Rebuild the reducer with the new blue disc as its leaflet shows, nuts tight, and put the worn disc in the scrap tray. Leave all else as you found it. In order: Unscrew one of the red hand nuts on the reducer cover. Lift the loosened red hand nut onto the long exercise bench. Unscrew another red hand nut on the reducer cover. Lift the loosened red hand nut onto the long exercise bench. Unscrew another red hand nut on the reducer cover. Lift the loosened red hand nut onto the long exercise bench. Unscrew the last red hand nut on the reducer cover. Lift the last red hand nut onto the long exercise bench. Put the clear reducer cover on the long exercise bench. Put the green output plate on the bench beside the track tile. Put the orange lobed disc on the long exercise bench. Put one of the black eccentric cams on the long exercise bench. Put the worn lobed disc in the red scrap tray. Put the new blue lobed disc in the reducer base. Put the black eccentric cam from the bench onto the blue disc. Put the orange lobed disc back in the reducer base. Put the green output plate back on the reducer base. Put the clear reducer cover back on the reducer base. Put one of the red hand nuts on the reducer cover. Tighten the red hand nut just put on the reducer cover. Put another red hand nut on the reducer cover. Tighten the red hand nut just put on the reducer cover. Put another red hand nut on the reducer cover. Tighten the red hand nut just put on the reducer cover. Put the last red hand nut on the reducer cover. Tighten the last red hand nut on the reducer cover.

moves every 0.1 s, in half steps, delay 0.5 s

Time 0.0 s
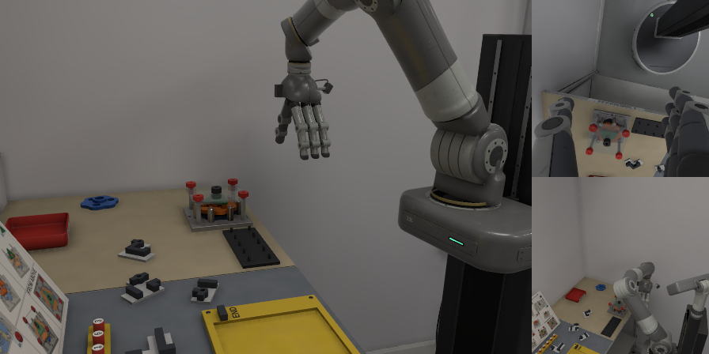C516 R522569571500600500545500410152t500408676i530590678m500590678r470590678e551477479

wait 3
Re496494500
R500502500e494488501
Re492486501
Re490484502
Re489482500
Re487480501
Re486476502
Re486474504
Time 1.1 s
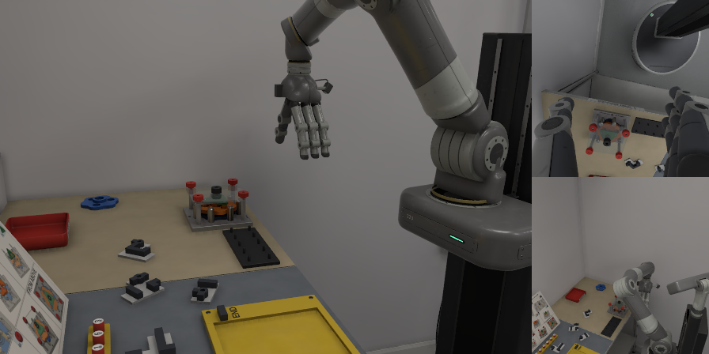C516 R522569571500600500545500410152t500408676i530590678m500590678r470590678e551476479

Re485474505
Re484474503
Re483472505
Re483472505
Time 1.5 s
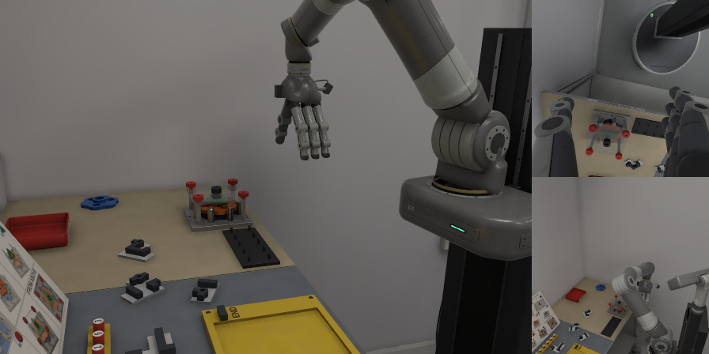C516 R522569571500600500545500410152t500408676i530590678m500590678r470590678e548472479

Re483474505
Re483474505
Re483474505
Re483474505
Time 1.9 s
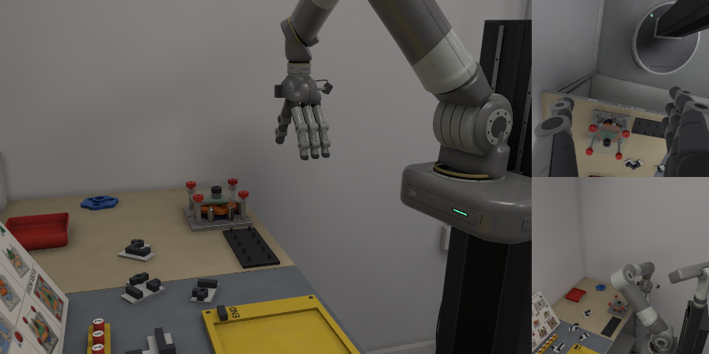C516 R522569571500600500545500410152t500408676i530590678m500590678r470590678e544465481

Re484474507
Re482476508
Re482476508
Re482476508
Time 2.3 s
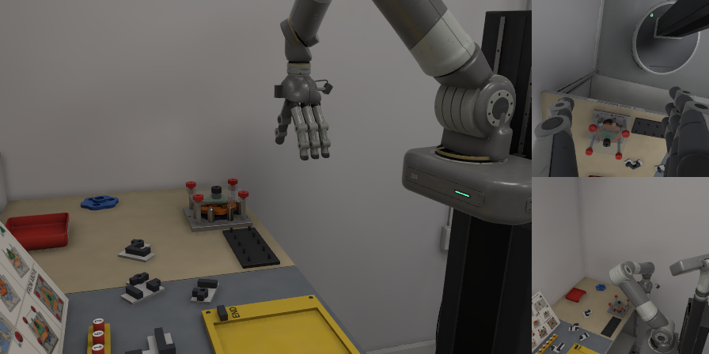C516 R522569571500600500545500410152t500408676i530590678m500590678r470590678e540459482

Re482476508
R500498500e482476510
Re484478509
Re487484506
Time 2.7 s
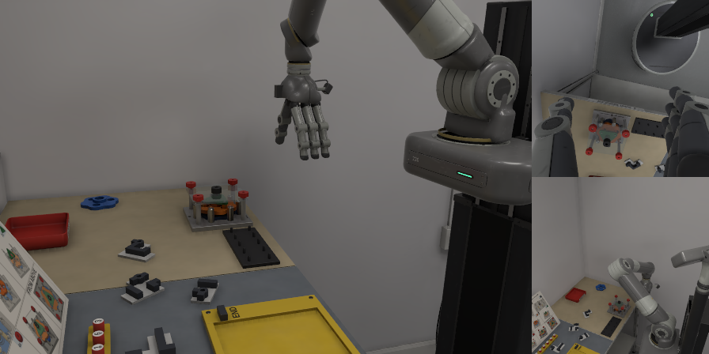C516 R522569571500600500545500411152t500408676i530590678m500590678r470590678e536454484

Re491488504
Re495490502
Re495492502
hold
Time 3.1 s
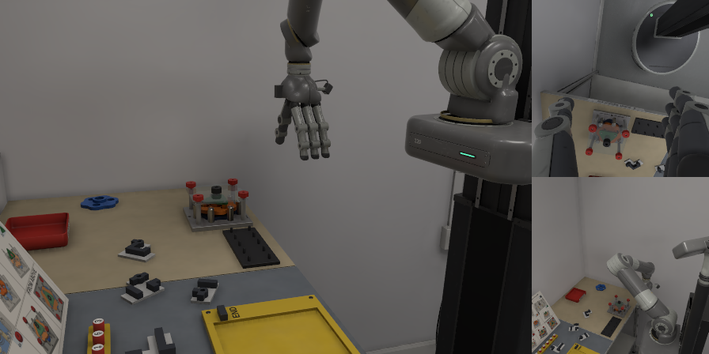C516 R522569571500600500545500410152t500408676i530590678m500590678r470590678e532450486

R500498500
hold
hold
hold
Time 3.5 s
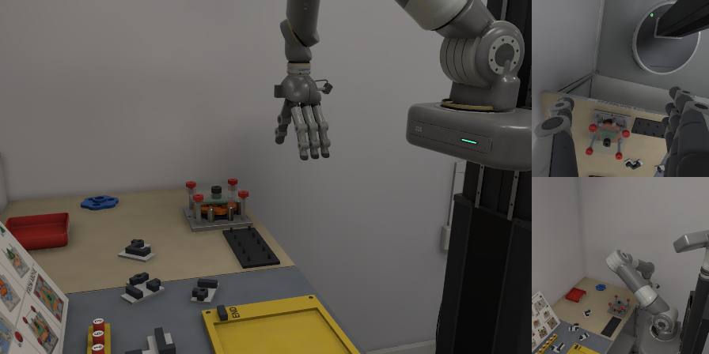C516 R522569571500600500545500410152t500408676i530590678m500590678r470590678e530447487

R499490472500492500500t500504500i500496500m500496500r500496500
R494482441500484500500t500512500i500488500m500488500r500488500
R490478417500478500500
R489480406500476500500t500510499i500490499m500490499r500490499
R489486405500474500500t500508499i500490499m500490499r500490499
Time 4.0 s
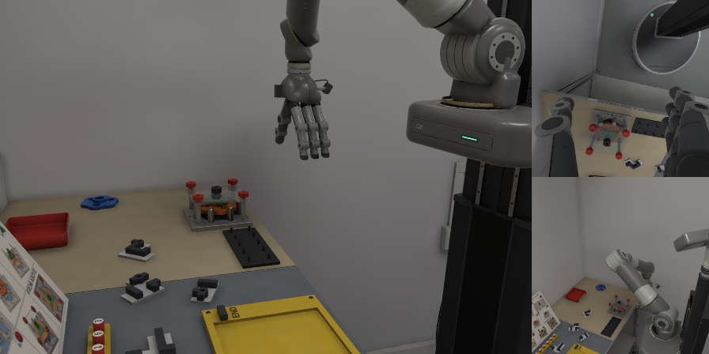C516 R522569571500600500545500410152t500408676i530590678m500590678r470590678e530447487

R488492403499472498500t500507500i500489500m500489500r500489500
R487498401499474498500t500506500i500488500m500488500r500488500e553478442
R487502401500474500500t500507500i500494500m500494500r500494500
R490504402498474501500t500507500i500495500m500495500r500495500
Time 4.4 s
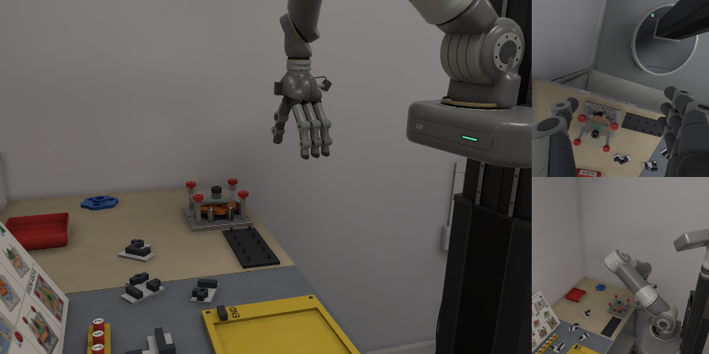C516 R521566559500600500554500416139t500417677i530580679m500580679r470580679e536442478

R490506402497474499500t500508499i500496500m500496500r500496500
R488506403497474499500t500504500i500499500m500499500r500499500
R487506401500472500500t500506500i500494500m500494500r500494500
R487506401500472500500t500501500i500498500m500498500r500498500
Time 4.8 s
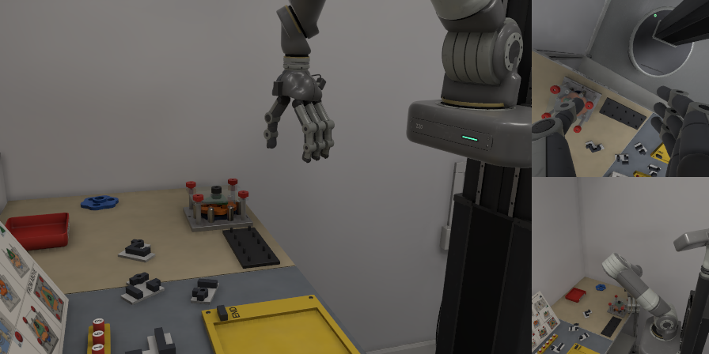C516 R518564535500600501572501430116t500426676i530565678m500565678r470565678e552436460

R490506402497474499500t500502500
R488506403497474499500t500514500i500493500m500493500r500493500
R488506403498472501500t500502500i500501500m500501500r500501500e544498476
R490506402498472501500e541500480
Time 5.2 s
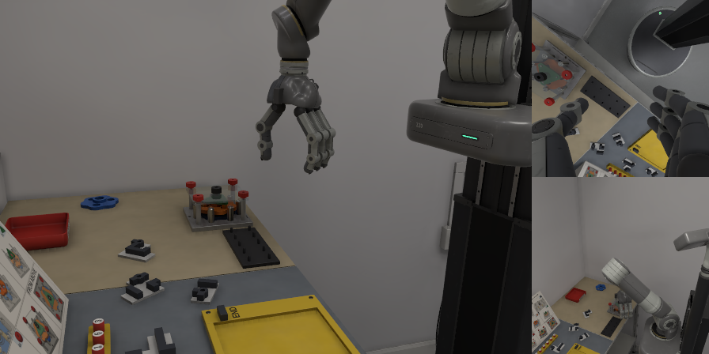C516 R515565513500600500584500446106t500433676i530562678m500562678r470562678e563435449

R488504403498474501500e536504478
R488504403500474500500e532508477
R487506401500474500500e528510479
R490506402498474501500e524512481
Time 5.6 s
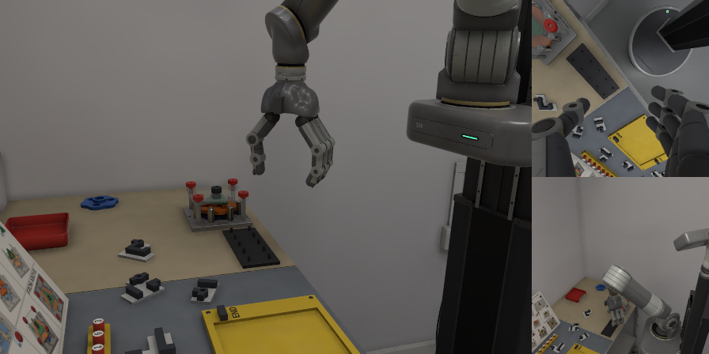C516 R513566494500600501593500462098t500437676i530559678m500559678r470559678e571436443

R489506406498474501500
R490504417497476499500
R492504436497482499500
R495502465498490501500
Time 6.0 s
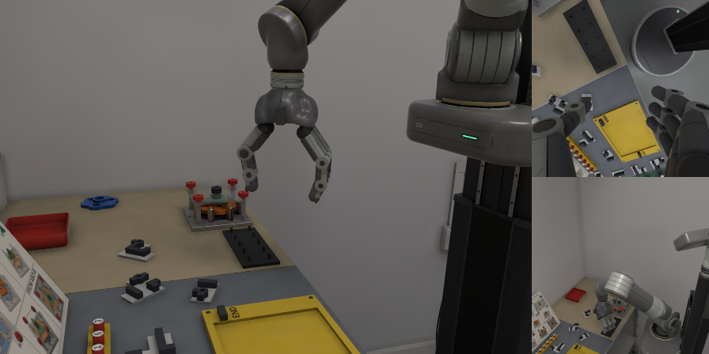C516 R510567472500600501598500482099t500438676i530560678m500560678r470560678e580437437

hold
hold
hold
hold
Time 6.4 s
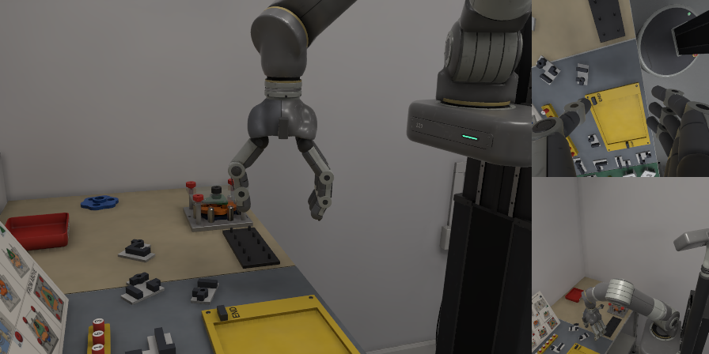C516 R508569450500600500600500503100t500437676i530560678m500560678r470560678e585441432

R500500500
B496500500
B484500500
B469500500
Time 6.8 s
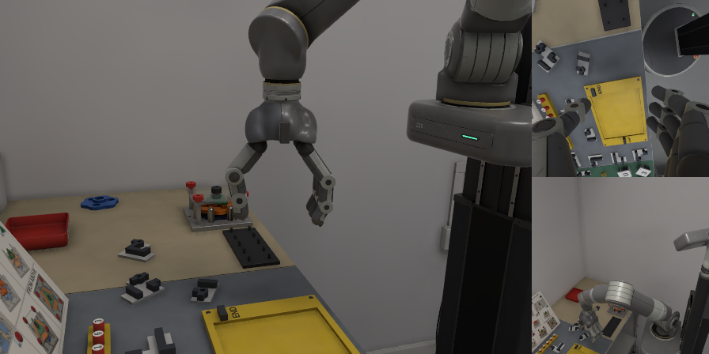C516 R508569447500600500600500506100t500437676i530560678m500560678r470560678e585441431

B456500500
B449500500
B448500500
B454500500
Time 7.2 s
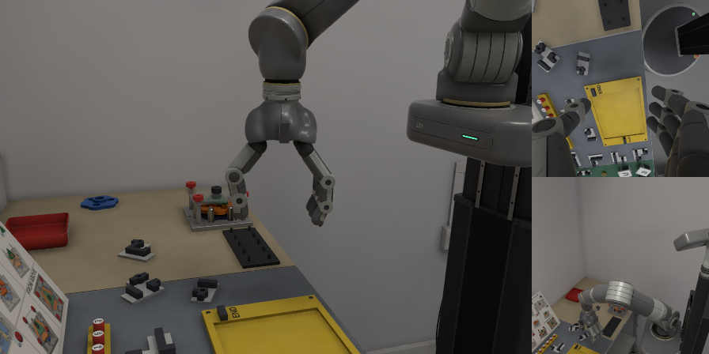C516 R508569448500600500600500506100t500437676i530560678m500560678r470560678e588441433

B464500501
B479500501
B493500498
B500500492
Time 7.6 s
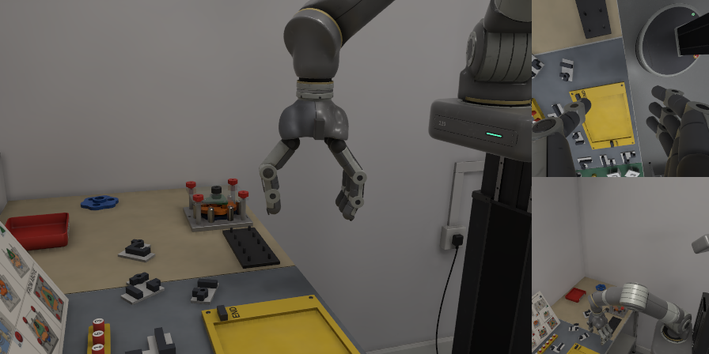C516 R527569457500600500600500506100t500437676i530560678m500560678r470560678e606441442

B501500483
B500500474
B500500465
R498500501 B500500456
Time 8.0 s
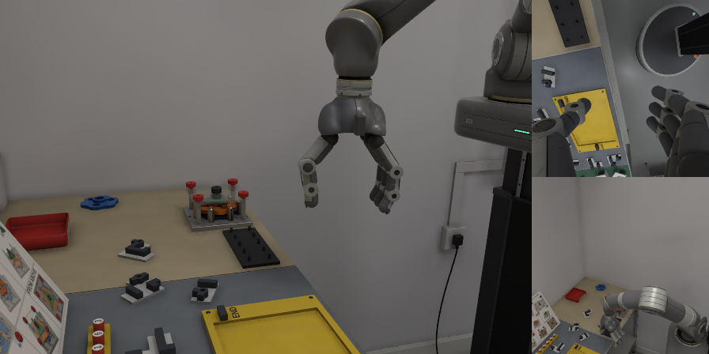C516 R539569462500600499600501506100t500437676i530560678m500560678r470560678e616441447

B500500448
R499500503 B500500441
B500500436
B500500431
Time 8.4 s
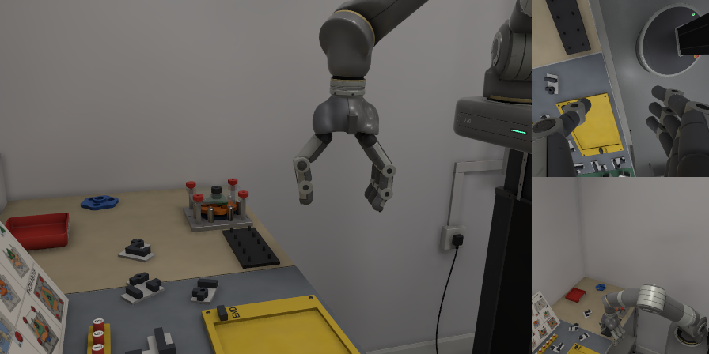C516 R536569468500600500600500502100t500437676i530560678m500560678r470560678e612441448

B500500426
B500500423
R500500503 B500500421
B500500420
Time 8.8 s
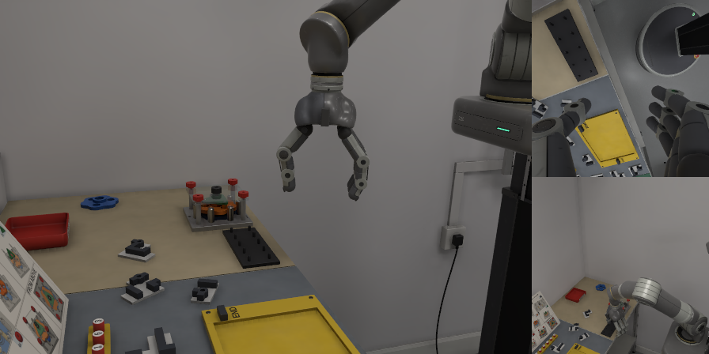C516 R528569486500600500599500486100t500437676i530560678m500560678r470560678e601441455

B500500420
B500500421
B500500424
B500500427
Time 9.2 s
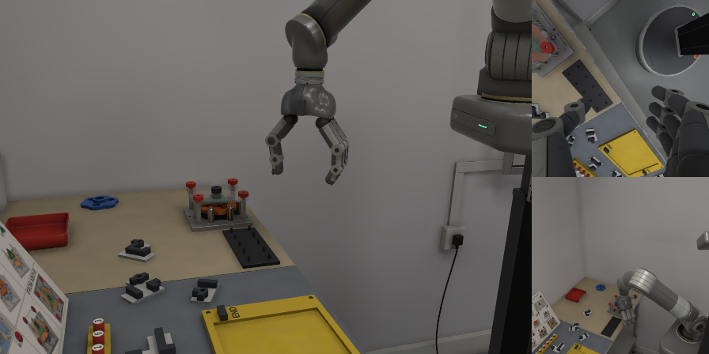C516 R523569517500600500592500462100t500437676i530560678m500560678r470560678e584441471

B500500432
B500500437
B500500443
R501500498 B500500451
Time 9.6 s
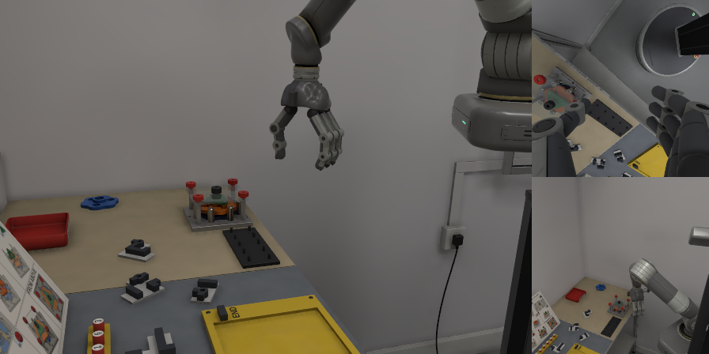C516 R525569545500600500582500443100t500437676i530560678m500560678r470560678e576441484

B500500459
B500500467
B500500475
R498498498 B500500485
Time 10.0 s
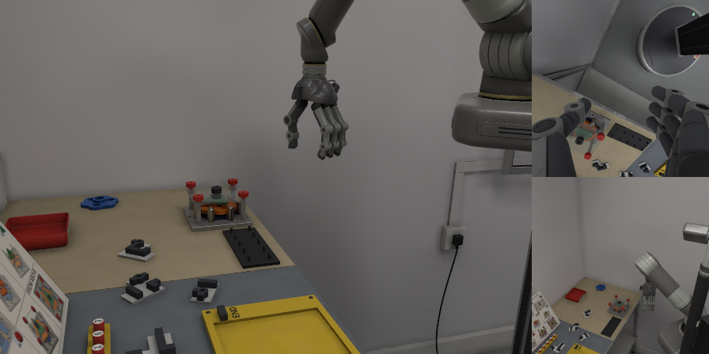C516 R534569573500600500566500425100t500437676i530560678m500560678r470560678e568441504

hold
B504500505
B511500517
R498502502 B519500529
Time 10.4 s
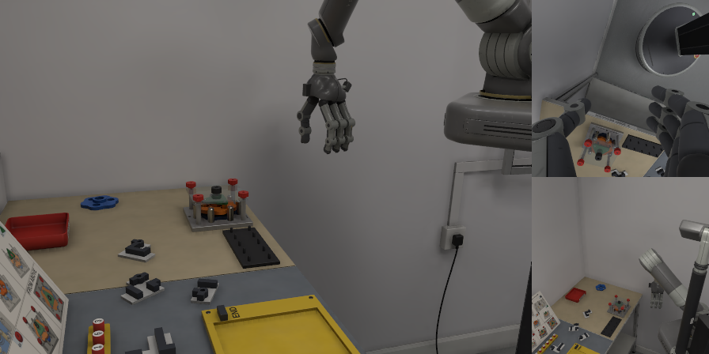C516 R541569586500600500557500418100t500437676i530560678m500560678r470560678e567441512

R496502499 B527501540
B534502551
B539502559
B544503564
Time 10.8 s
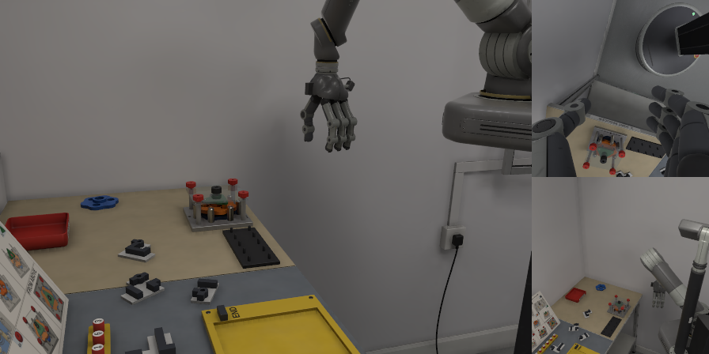C516 R540569587499600500557500418100t500437676i530560678m500560678r470560678e566440512

R500500500 B548503570
R499500497 B550503573
B551504576
B551504577
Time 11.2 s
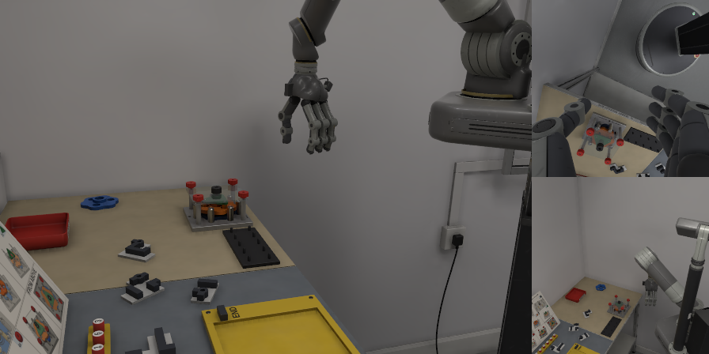C516 R521569578500600500567500426100t500437676i530560678m500560678r470560678e556441507

B550504573
B547503568
B543503562
B538502556
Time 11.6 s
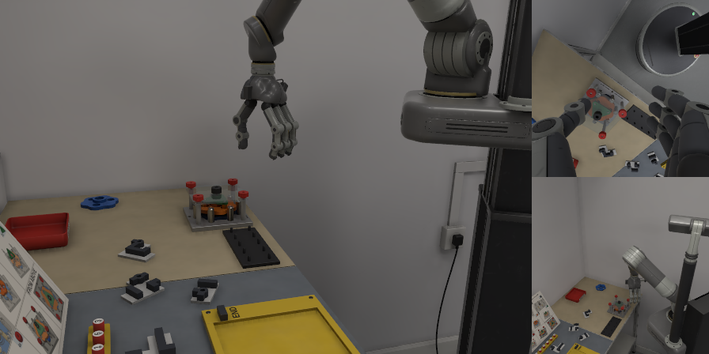C516 R493569558500600500582500442100t500437676i530560678m500560678r470560678e542441496

B533502548
R501500501 B526501538
R501500501500500500500 B518501527
B510501516
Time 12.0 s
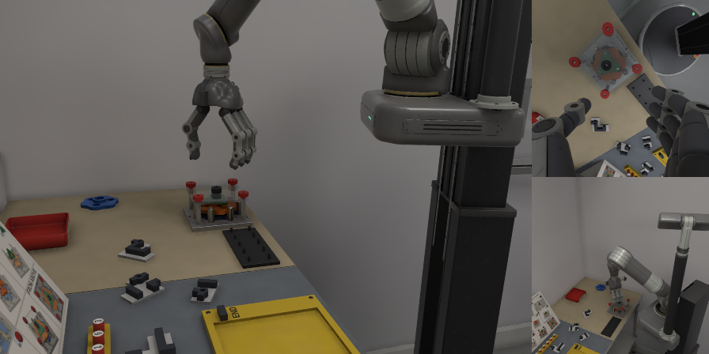C516 R472569535500600500591500460100t500437676i530560678m500560678r470560678e534441486

R501498504
hold
hold
hold
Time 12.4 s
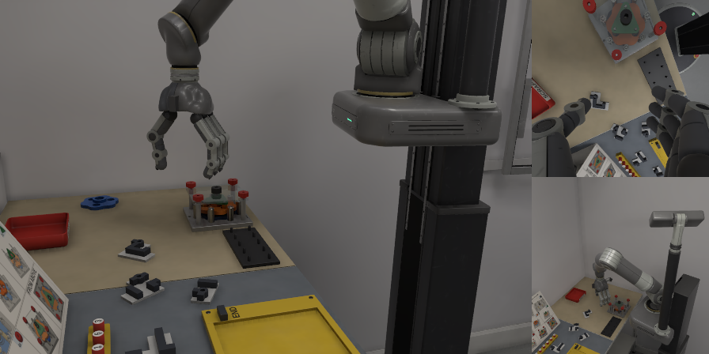C516 R458569514500600500597500475100t500437676i530560678m500560678r470560678e527441475

R521504521500510500500t500502500i500497500m500497500r500497500 B500500500
R543510547500522500500t500511500i500489500m500489500r500489500
R559514562500530500500t500512500i500488500m500488500r500488500
R566516570500534500500i500488500m500488500r500488500
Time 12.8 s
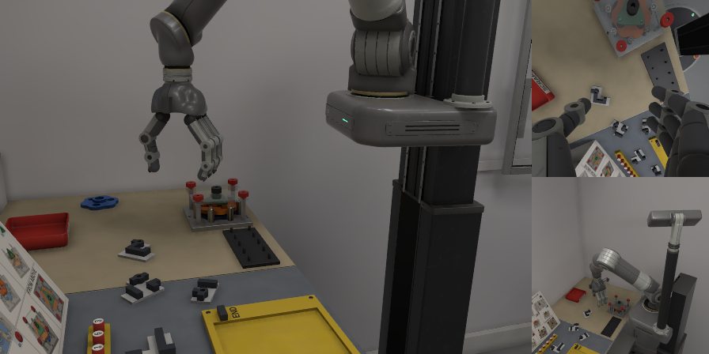C516 R457569513500600500597500476100t500437676i530560678m500560678r470560678e526441474

R567518571500536500500t500506499i500488500m500488500r500488500
R567522571500536500500t500505500i500488500m500488500r500488500
R567528571502534499500t500511500i500488500m500488500r500488500
R565530568502532499500t500512500i500488500m500488500r500488500
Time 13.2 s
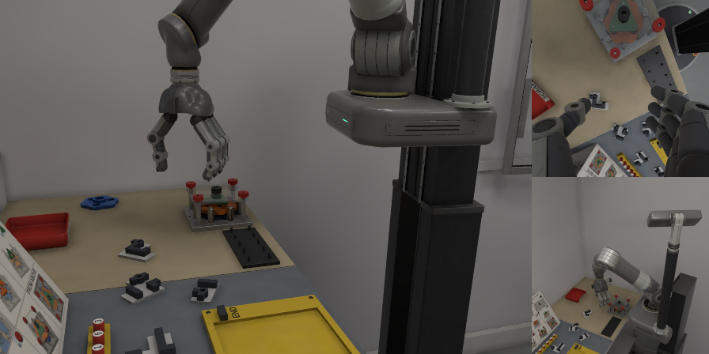C516 R463571519500600500594500466089t500442676i530554678m500554678r470554678e527439476

R555528558502528499500t500512500i500489500m500489500r500489500
R542522543500522500500t500512500i500495500m500495500r500495500
R524512524500512500500t500504500i500499500m500499500r500499500
R508504509502504499500t500509498i500495499m500495499r500495499
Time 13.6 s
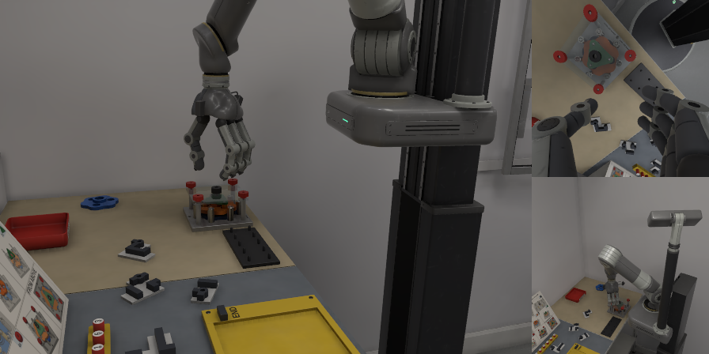C516 R478575535500600499581500442067t500450676i530540678m500540678r470540678e522439480

R500500500t500504500i500498500m500498500r500498500
Rt500508498i500497499m500497499r500497499
Rt500518495i500491498m500491498r500491498
Rt500503500i500499500m500499500r500499500
